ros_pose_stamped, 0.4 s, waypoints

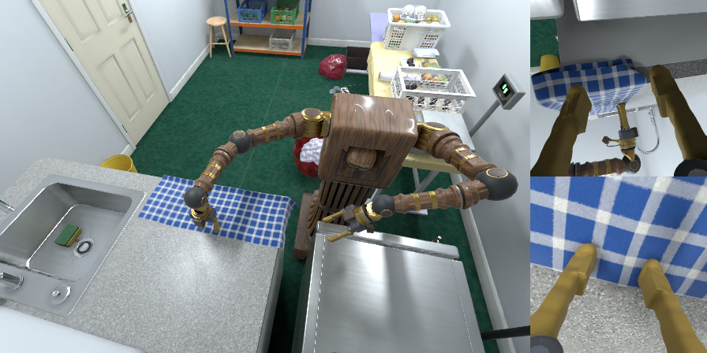R 525 -560 929, 1 0 -100, 0 100 0, 44. L 453 -103 960, 21 -69 -69, 95 30 0, 60. Camera 876 -213 1796, -58 -17 -79, -23 97 -4
right_pose: {position: {x: 0.5247, y: -0.5602, z: 0.9287}, orientation: {x: -0.002, y: 1.000, z: -0.001, w: 0.003}}
right_gripper: {position: 0.0438}
left_pose: {position: {x: 0.4531, y: -0.1034, z: 0.9601}, orientation: {x: 0.544, y: 0.742, z: -0.233, w: 0.314}}
left_gripper: {position: 0.0597}

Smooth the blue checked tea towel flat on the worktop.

right_pose: {position: {x: 0.5227, y: -0.5513, z: 0.9279}, orientation: {x: -0.002, y: 1.000, z: 0.000, w: 0.002}}
right_gripper: {position: 0.0439}
left_pose: {position: {x: 0.4534, y: -0.1038, z: 0.9606}, orientation: {x: 0.544, y: 0.742, z: -0.232, w: 0.314}}
